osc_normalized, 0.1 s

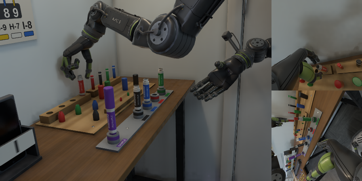R 233 113 833, -6 100 8, 61 10 -79, 96, tips 15 -12 123, 21 106 124, 4 106 125, -13 107 122, -28 104 102. L 587 334 842, 0 0 -100, -74 -67 0, 34, tips 15 -22 125, 24 -72 125, 7 -71 125, -10 -40 66, -21 -39 59. Camera -161 775 1045, 70 -65 -30, -70 -71 -6

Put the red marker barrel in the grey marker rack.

[0.000, 0.000, 0.000, 0.000, 0.000, 0.000, -1.00, 0.000, 0.000, 0.000, 0.000, 0.000, 0.000, 0.000, 0.000, 0.000, 0.000, 0.000, 0.000, 0.000, 0.000, 0.000, -0.003, 0.000, -0.025, -0.001, 0.001, -0.007, 0.28, 0.000, 0.000, 0.000, 0.000, 0.000, 0.000, 0.000, 0.000, 0.000, 0.000, 0.000, 0.000, 0.000, 0.000, 0.000]
